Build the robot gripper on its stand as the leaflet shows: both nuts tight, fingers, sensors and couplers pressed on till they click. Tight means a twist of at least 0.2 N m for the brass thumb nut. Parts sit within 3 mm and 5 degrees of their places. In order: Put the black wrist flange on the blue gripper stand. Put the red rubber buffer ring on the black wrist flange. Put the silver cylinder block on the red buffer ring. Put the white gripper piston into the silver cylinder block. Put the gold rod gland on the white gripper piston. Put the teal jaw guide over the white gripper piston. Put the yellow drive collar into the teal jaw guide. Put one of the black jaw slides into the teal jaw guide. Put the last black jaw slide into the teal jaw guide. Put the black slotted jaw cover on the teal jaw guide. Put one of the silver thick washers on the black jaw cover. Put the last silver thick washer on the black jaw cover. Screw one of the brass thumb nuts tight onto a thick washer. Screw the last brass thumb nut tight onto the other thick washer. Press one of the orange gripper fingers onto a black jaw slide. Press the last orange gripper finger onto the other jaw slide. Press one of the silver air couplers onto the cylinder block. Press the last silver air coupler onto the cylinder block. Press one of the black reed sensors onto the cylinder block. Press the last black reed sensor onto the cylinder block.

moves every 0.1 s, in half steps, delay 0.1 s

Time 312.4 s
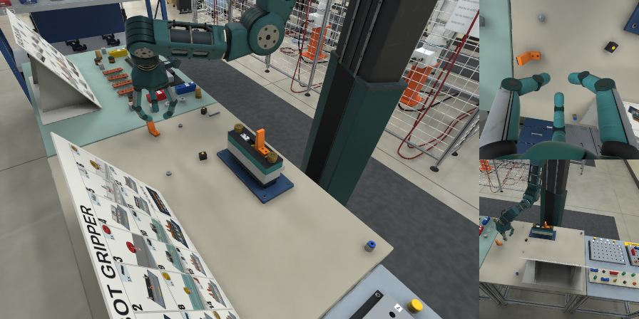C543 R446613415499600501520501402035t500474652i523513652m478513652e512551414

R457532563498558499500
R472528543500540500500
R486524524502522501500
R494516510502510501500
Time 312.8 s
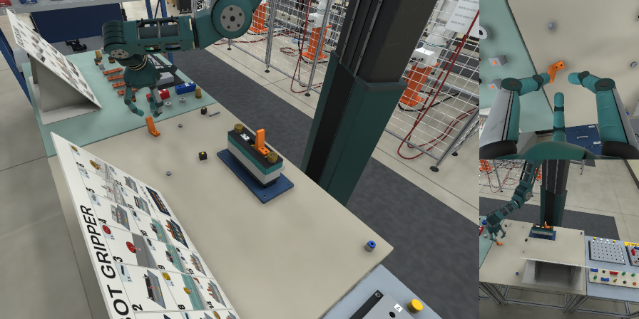C543 R438620427500600500483500401035t500474652i523513652m478513652e498544417

R497508503500504500500
hold
hold
hold
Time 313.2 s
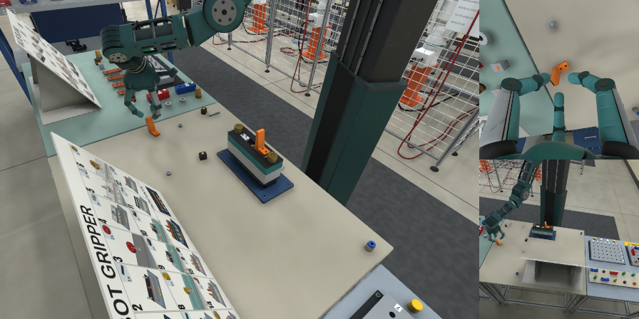C543 R437621428500600500479500402035t500474652i523513652m478513652e496543417

hold
hold
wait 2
R499500497
hold
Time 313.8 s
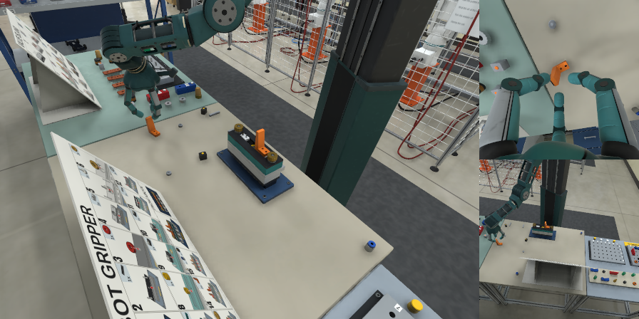C543 R437621428500600500480500402035t500474652i523513652m478513652e496543417

hold
hold
R500516500
R498530499
